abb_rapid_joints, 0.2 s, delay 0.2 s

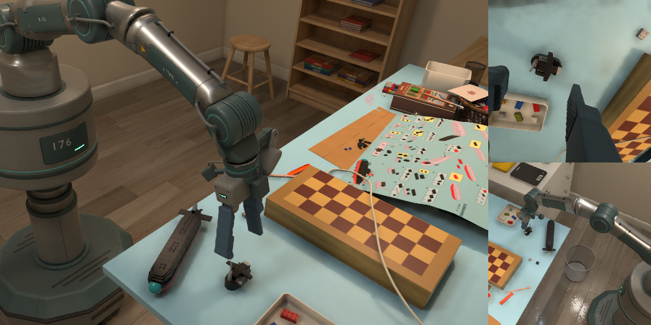R joints 3 66 43 9 60 -6, 836 -7 110, 19 12 -97, -1 99 12, 78. Torso joints 124. Camera 1179 -550 697, -48 68 -56, 78 62 9
MoveAbsJ [2.8,65.9,43.1,8.7,60.2,-6.2], vmax, fine, tool0;
g_MoveTo 78.0;
Set_torso [124.0];

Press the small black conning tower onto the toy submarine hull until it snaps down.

MoveAbsJ [2.8,65.3,43.1,8.7,60.8,-6.0], vmax, fine, tool0;
Set_torso [101.5];
